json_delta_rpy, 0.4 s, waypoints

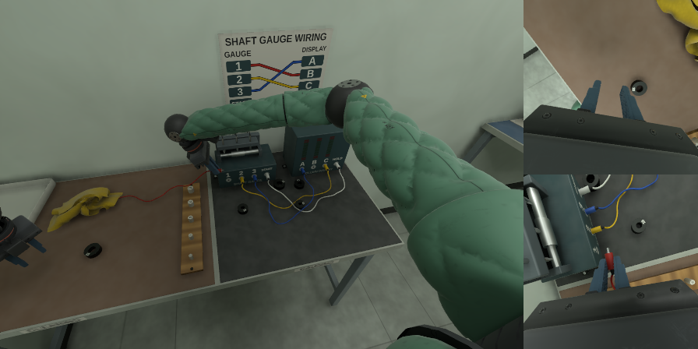R 793 15 148, -4 -42 -91, -100 9 0, 12. L 571 539 132, 9 10 -99, 76 -65 0, 35. Base. Camera 144 -11 738, 70 -16 -70, -22 -98 1

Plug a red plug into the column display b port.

{"right": {"position": {"x": -115.6, "y": -100.5, "z": 37.0}, "rotation": {"roll": 0.1, "pitch": 0.2, "yaw": 1.7}, "grip": 0.00}, "left": {"position": {"x": -0.1, "y": -0.1, "z": 0.1}}, "base": {"forward": 0.1, "left": 0.0, "turn_left": 0.0}}
